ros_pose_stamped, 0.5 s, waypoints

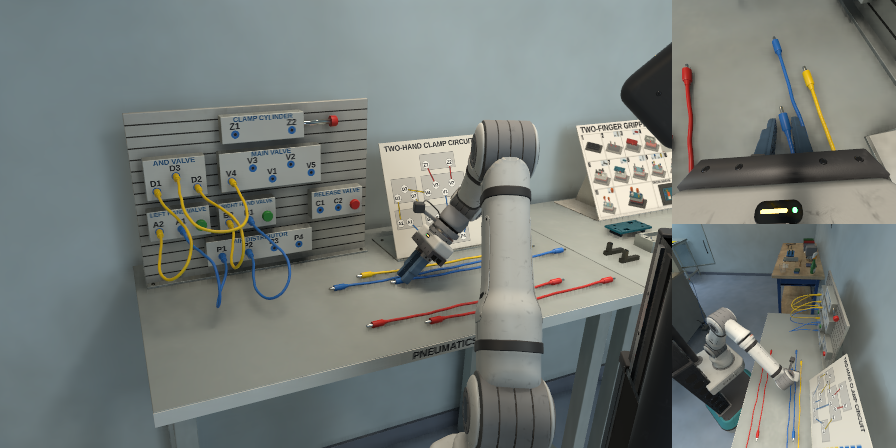R 266 -480 21, 58 27 -77, 42 -91 0, 21. Base. Camera 149 679 606, 22 -90 -37, -97 -24 0
pose: {position: {x: 0.2660, y: -0.4801, z: 0.0209}, orientation: {x: -0.918, y: -0.203, z: -0.334, w: 0.074}}
gripper: {position: 0.0207}
base: {forward: 0.0000, left: 0.0000, turn_left: 0.000}

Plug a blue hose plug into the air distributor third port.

pose: {position: {x: 0.2661, y: -0.4794, z: 0.0182}, orientation: {x: -0.918, y: -0.202, z: -0.333, w: 0.074}}
gripper: {position: 0.0000}
